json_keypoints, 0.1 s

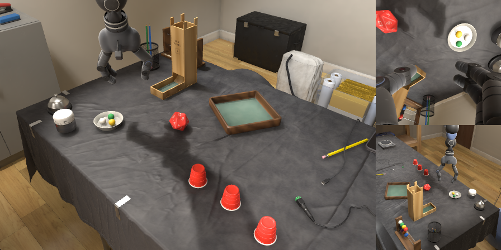R 770 -288 169, 20 22 -96, -73 69 0, 75, tips 0 -55 177, 15 43 178, -15 43 178. Camera 275 -1026 623, 58 56 -60, 69 -72 -1
{"arm": {"points": [745.9, -313.7, 284.2, 804.2, -320.3, 169.2, 735.2, -255.1, 169.7], "thumb": [0.0, -54.7, 177.0], "index": [15.2, 42.8, 178.3], "middle": [-15.2, 42.8, 178.3]}}

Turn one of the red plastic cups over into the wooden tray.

{"arm": {"points": [741.0, -373.7, 271.7, 798.1, -364.0, 158.6, 730.7, -315.4, 159.4], "thumb": [0.0, -43.7, 177.0], "index": [15.2, 40.0, 178.3], "middle": [-15.2, 40.0, 178.3]}}
